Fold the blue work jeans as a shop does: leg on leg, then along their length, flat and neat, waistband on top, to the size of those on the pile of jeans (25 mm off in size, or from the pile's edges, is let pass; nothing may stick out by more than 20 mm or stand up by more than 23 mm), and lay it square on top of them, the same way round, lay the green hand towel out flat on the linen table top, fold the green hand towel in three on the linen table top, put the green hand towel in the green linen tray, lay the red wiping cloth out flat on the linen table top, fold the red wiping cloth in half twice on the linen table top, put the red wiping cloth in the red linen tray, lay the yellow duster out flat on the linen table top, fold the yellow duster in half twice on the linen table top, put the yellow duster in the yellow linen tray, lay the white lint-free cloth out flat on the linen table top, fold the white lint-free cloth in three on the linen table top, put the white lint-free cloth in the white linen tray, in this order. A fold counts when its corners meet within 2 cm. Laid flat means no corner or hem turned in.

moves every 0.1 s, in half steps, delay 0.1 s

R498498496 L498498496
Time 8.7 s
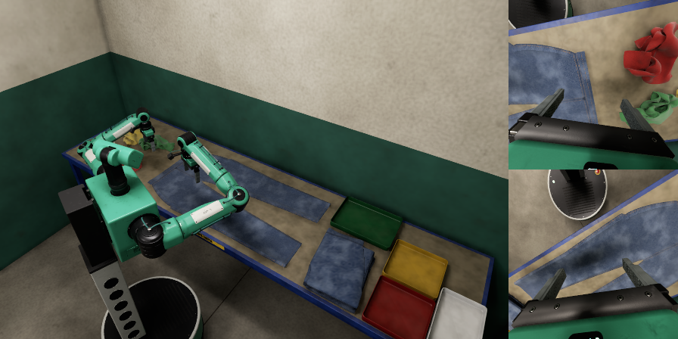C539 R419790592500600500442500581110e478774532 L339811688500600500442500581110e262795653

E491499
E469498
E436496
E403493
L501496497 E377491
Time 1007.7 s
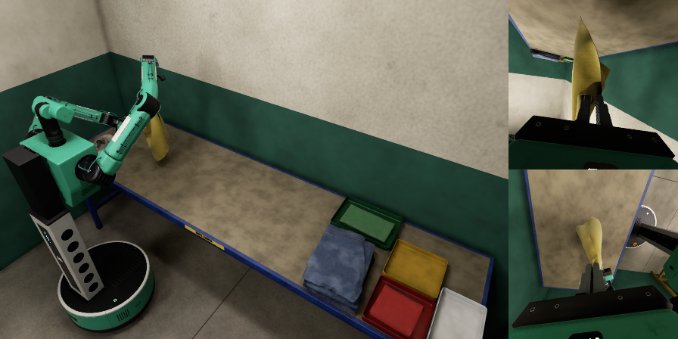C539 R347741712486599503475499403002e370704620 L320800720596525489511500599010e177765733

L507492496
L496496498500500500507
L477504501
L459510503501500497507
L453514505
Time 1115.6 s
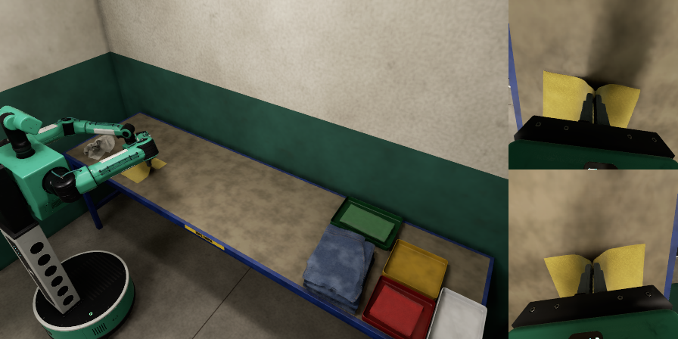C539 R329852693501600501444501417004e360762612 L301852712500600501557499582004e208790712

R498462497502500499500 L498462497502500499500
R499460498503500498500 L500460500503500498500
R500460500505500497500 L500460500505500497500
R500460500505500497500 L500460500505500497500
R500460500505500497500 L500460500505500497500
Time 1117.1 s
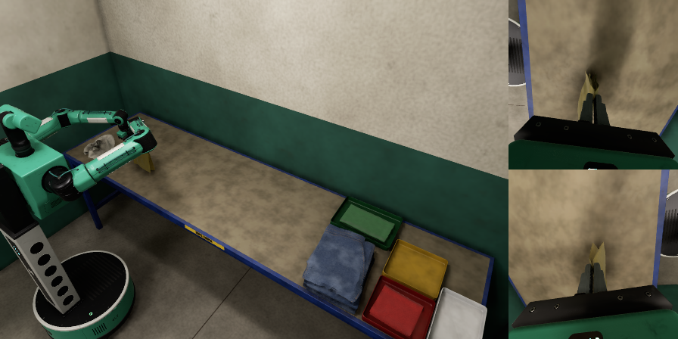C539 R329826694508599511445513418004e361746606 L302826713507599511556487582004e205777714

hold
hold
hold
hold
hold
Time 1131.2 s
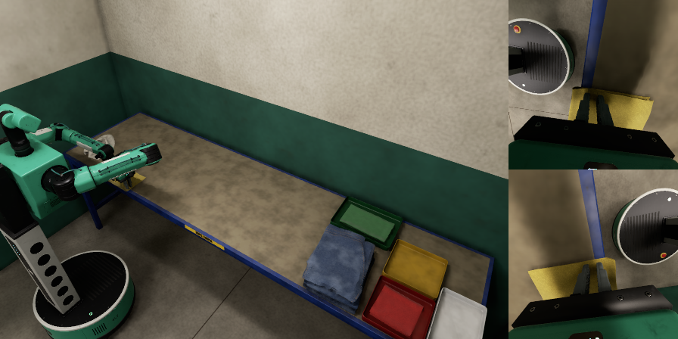C539 R303867655500600499444500417014e365765605 L275866675499600500557501582013e191801712

hold
R499486498502500499503 L501486497502500499503
R496472498503500498508 L499472496505500497508
R492462496508500494500 L497462492510498493500
R490462490513500491505 L494462487515500490506
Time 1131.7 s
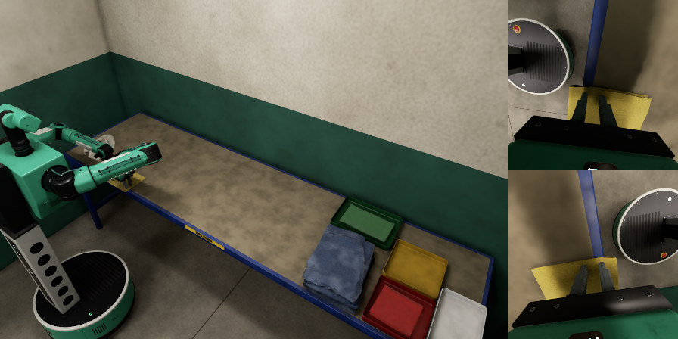C539 R303864655501600501444501417022e366763604 L275864674501600501557499582021e191799712

R490470485520500486500 L490472485520500486500
R488482482525500483506 L489482483525500483505
R488488482526500482500e490490514 L488488482526500482500
R486490480528500481505e486496519 L486490480526500482505
R486494480526500482500 L486492480526500482500
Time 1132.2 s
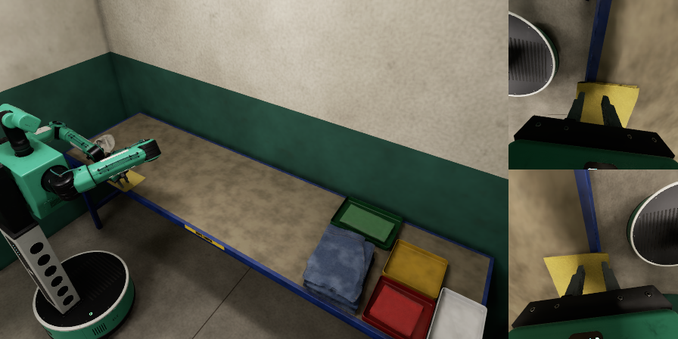C539 R300857652514597519445524420033e365758605 L273857671514597520555475580032e189797713

R486496480526500482504 L486496480526500482504
R488498482526500482500 L489498481526500482500
R488504482526500482503 L486506480526500482504
R488510482525500480500 L486512480526500482500e519524489
R486516483525500480503 L488514482526500482503
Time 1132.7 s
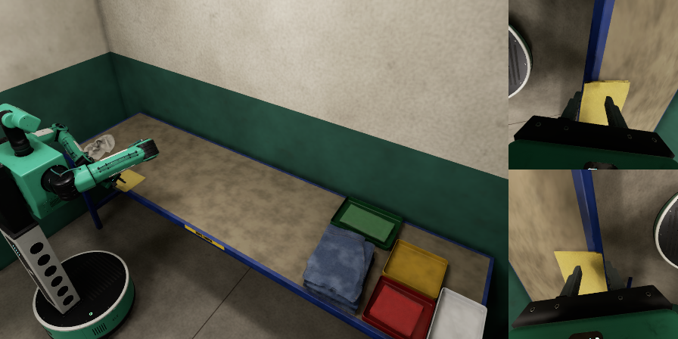C539 R297857647529586543452552429045e360764612 L269857666530585543548448570045e192802711

R488518482526500482500e459552543 L489516483526500482500
R490518485528500481500e457554539 L490518485526500482500e519534482
R495524493526500482500e458556531 L494524495526500482500e516524482
R502526503525500483500 L502526503525500483500e513516484
R508528509520500486500 L507528510521500488500
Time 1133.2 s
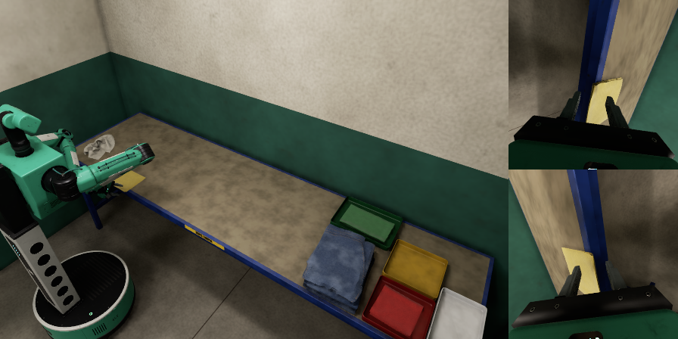C539 R294862644542566562462575445048e349778622 L267862663543566562537425555048e197810707

R509518513513500491505 L511518512513500491504
R507510507 L506510508507500495500
R502502499502500499497
L499498498500500500497
R499498498
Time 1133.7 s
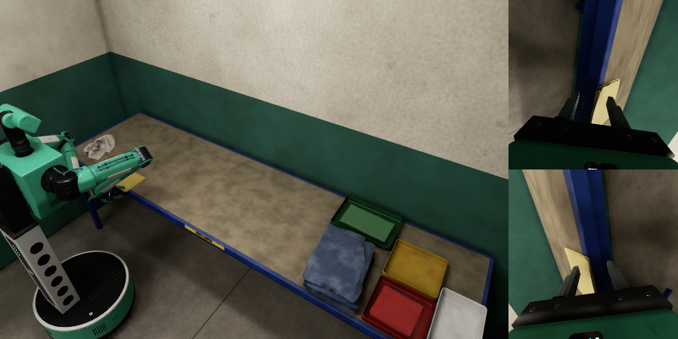C539 R296867646547556568468583454052e345784624 L268867665547555569531417546052e199813705

hold
hold
hold
hold
R506500505e509500492 L505500507
R511500512500500500503e519502485 L512500514500500500503
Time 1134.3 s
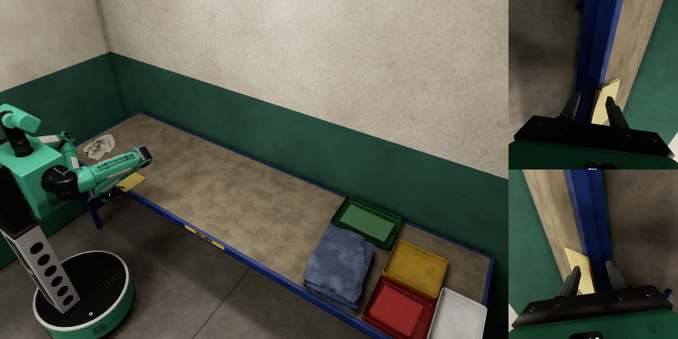C539 R296866646547556568468583454050e345784624 L268867665547556569531417546049e198813705

R513500515e521502481 L514498517
R513498515500500500495e521502481 L511498517500500500496
R513498515e520502479 L511498517
R512498514502500499492e520506479 L510498515500500500488
Re516510482
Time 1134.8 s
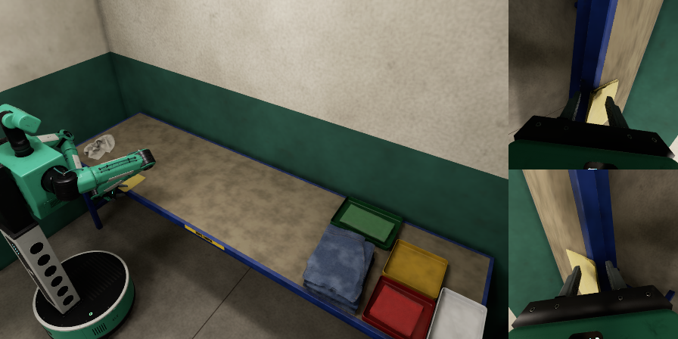C539 R300867651547556568468583454040e350785620 L272867670547556569531417546040e198811706

R501500497500500500492e513516484 L499498498500500500492
Re511516485 L497498495
R497498495500500500492e510518483 L497498495500500500492
R495498496e509518484 L498498494
R495498493500500500492e507516485 L497498495500500500492
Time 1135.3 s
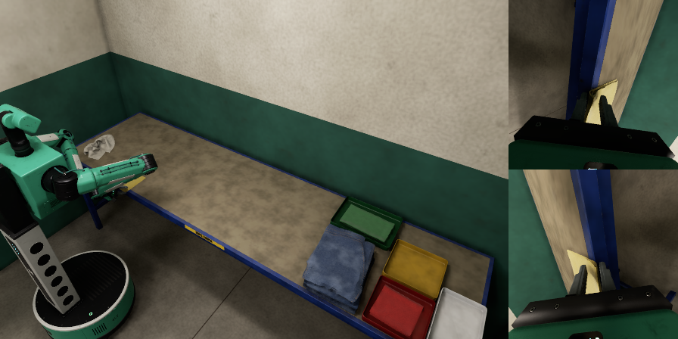C539 R300867651547556568468583454024e354789615 L272866670547556568531417546023e197810707

Re506512491 L495500493
R497498495 L497498495
hold
hold
R499500498500500500494 L499500498500500500495
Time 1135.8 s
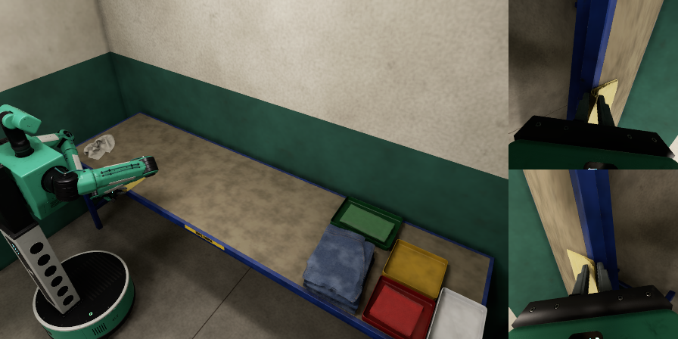C539 R299867650547556568468583454016e355792614 L271866669547556568531417546016e198811707

L498500497
R498498497
R498498497
hold
hold
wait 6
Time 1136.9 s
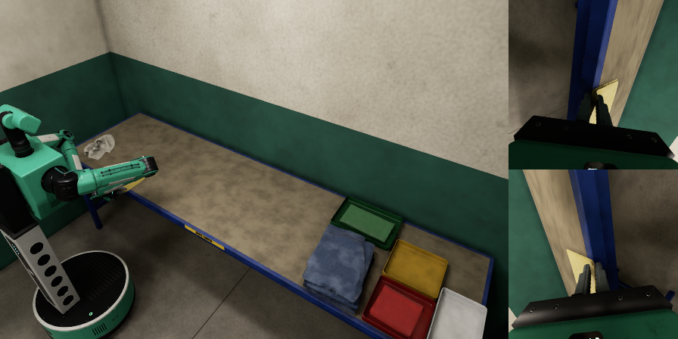C539 R299867650547556568468583454010e355792614 L271867669547556568531417546011e198811707

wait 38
R499498498502500499497 L499498498502500499497
L498498497502500499497
R498500497500500500500 L499498496501500502497
hold
hold
hold
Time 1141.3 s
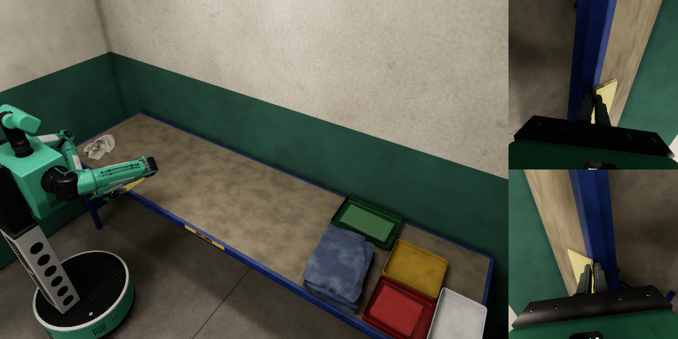C539 R299867649548556568469583454007e354792614 L271866669547555569531417546007e198811706

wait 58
R501490497498500501500 L500490500498500501500
R500478500495500503500 L500480500495500503500
R501470502492500506500 L501470502492500506500
R503464505490500507500 L504464502489500505500e493466515
R506462505488500508500 L505462504488500508500
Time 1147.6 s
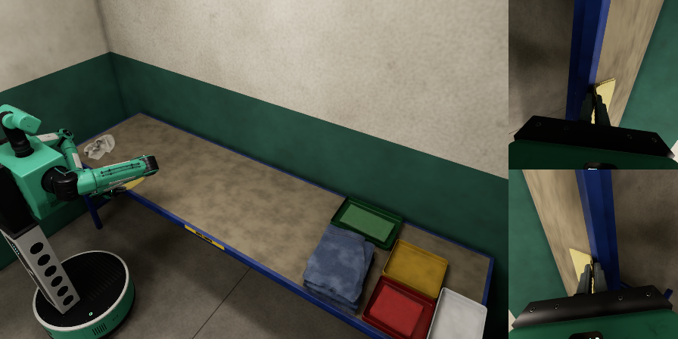C539 R299863650546559566467581451006e356789613 L271863669545559567533419548006e197809708

R506462508487500509500 L506462505487500509500
R506466508487500509500 L506464508487500509500
R507464510487500509500e520452484 L505464511487500509500
R510464510487500509500e521450481 L506464513487500509500
R508464512488500511500 L509464513487500509500
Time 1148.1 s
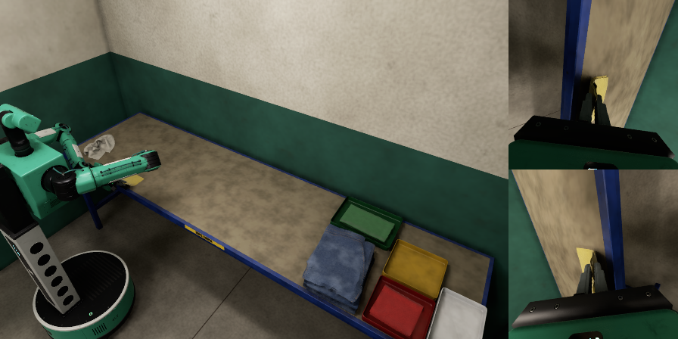C539 R301854652542569559461573443006e362777609 L273854671541569560539427557006e195800711

R509466513487500509500 L511466512487500509500
R510468515487500509500 L510468515487500509500
R511468517485500510500 L511468517487500509500
R511470517485500510500 L511468517485500510500
R511470517487500509500 L513470515485500510500
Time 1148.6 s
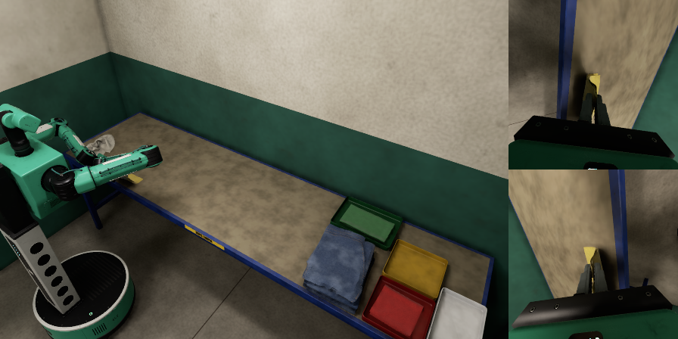C539 R304845656534580549455559434006e367766603 L276844676534580550545440566006e193792714

R512470518487500509500 L514468517485500510500
R512472518485500510500 L511470517487500509490
R511470517485500510500e506468484 L512470518487500509500
R511470517486500512500e504470488 L512472518485500510500e499472506
R512470518486500512500e504478488 L512472518485500510500
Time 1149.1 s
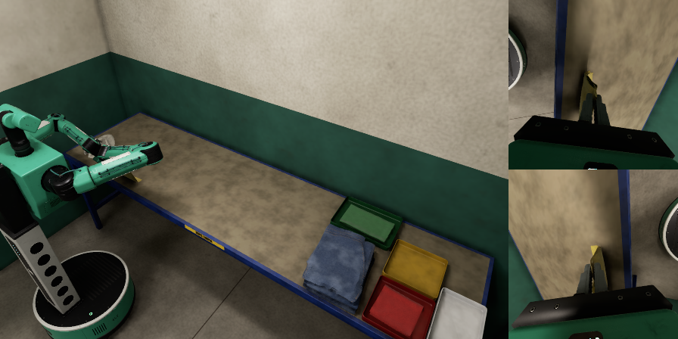C539 R307837661526589537450545426006e369758598 L280837681526589538550454573005e192785716

R515470519485500510500 L512470518485500510500
R514474517485500510500 L512474518485500510500
R512472518485500510500 L514472520485500510500
R512472518485500510500 L512472518485500510500
R512470518487500509500 L511470517485500510500
